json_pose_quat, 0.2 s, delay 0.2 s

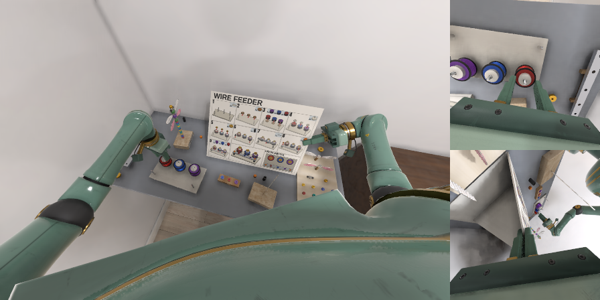R 358 -420 147, 20 88 -43, -76 42 50, 3. L 488 160 77, 0 0 -100, 64 77 0, 38. Base. Head -15 58. Camera 107 -18 641, 51 -14 -85, -26 -97 0
{"right": {"position": [0.358, -0.420, 0.147], "rotation": [0.305, -0.312, 0.786, 0.439], "gripper": 0.003}, "left": {"position": [0.488, 0.160, 0.077], "rotation": [0.001, -0.341, -0.940, -0.001], "gripper": 0.038}, "base": [0.000, 0.000, 0.000], "head": [-0.262, 1.012]}

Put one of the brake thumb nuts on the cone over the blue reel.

{"right": {"rotation": [0.303, -0.314, 0.787, 0.436], "gripper": 0.046}, "left": {"position": [0.488, 0.161, 0.077]}, "head": [-0.261, 1.012]}
